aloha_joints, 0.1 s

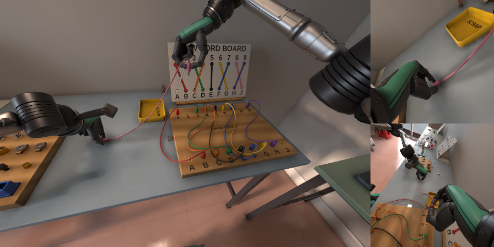R joints 121 29 -83 55 130 -93 -36, 594 -108 1024, -30 6 -95, 23 97 -1, 2, tips 18 33 107, 18 56 109, 7 45 63, -10 43 56, -22 42 51. L joints 103 63 -90 125 51 -77 76, 535 194 817, 1 0 -100, -99 -16 -1, 1, tips 15 -34 124, 16 -57 125, 7 -44 65, -10 -40 58, -21 -40 53. Torso joints 129. Base. Camera 214 -18 1165, 71 -18 -69, -19 -98 6
[1.804, 1.104, -1.574, 2.189, 0.890, -1.352, 1.331, 0.01, 0.015, -0.034, 0.124, 0.016, -0.057, 0.125, 0.007, -0.044, 0.065, -0.010, -0.040, 0.058, -0.021, -0.040, 0.053, 2.105, 0.511, -1.441, 0.957, 2.267, -1.629, -0.634, 0.02, 0.018, 0.033, 0.107, 0.018, 0.056, 0.109, 0.007, 0.045, 0.063, -0.010, 0.043, 0.056, -0.022, 0.042, 0.051, 0.129, 0.000, 0.000, 0.000]

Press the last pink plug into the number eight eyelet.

[1.823, 1.101, -1.547, 2.197, 0.923, -1.367, 1.320, 0.00, 0.016, -0.046, 0.121, 0.018, -0.047, 0.122, 0.007, -0.044, 0.063, -0.010, -0.041, 0.057, -0.021, -0.041, 0.052, 2.105, 0.512, -1.441, 0.957, 2.267, -1.629, -0.634, 0.00, 0.017, 0.040, 0.103, 0.020, 0.046, 0.103, 0.007, 0.045, 0.063, -0.010, 0.043, 0.056, -0.022, 0.042, 0.050, 0.129, 0.000, 0.000, 0.000]
